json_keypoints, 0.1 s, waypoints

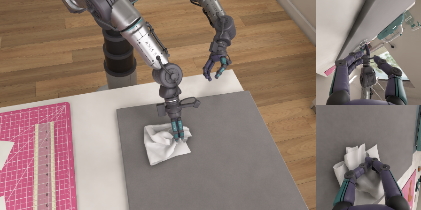R 470 -344 882, 49 -37 -79, 43 -68 59, 0, tips 0 -1 96, 8 0 97, -8 6 97. L 466 -133 921, 23 -93 -29, 74 -3 67, 18, tips 0 15 96, 8 -14 97, -8 -14 97. Camera 583 -679 1510, -28 51 -82, 85 52 3
{"right": {"points": [412.0, -298.7, 977.2, 466.1, -336.8, 876.6, 474.7, -350.5, 888.4], "thumb": [0.0, -0.6, 95.9], "index": [7.6, -0.4, 97.5], "middle": [-7.6, 5.7, 97.0]}, "left": {"points": [438.0, -21.3, 956.1, 479.9, -133.2, 933.7, 451.9, -132.1, 908.1], "thumb": [0.0, 15.0, 96.0], "index": [7.6, -14.2, 97.0], "middle": [-7.6, -14.2, 97.0]}}

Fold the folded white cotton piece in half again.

{"right": {"points": [410.9, -296.9, 981.2, 465.1, -335.0, 880.6, 473.8, -348.6, 892.4], "thumb": [0.0, -7.6, 94.9], "index": [7.6, 7.6, 96.5], "middle": [-7.6, 9.7, 96.0]}, "left": {"points": [437.8, -21.8, 956.3, 479.4, -133.6, 933.6, 452.1, -132.5, 908.7], "thumb": [0.0, 15.1, 96.6], "index": [7.6, -13.9, 97.1], "middle": [-7.6, -13.9, 97.1]}}
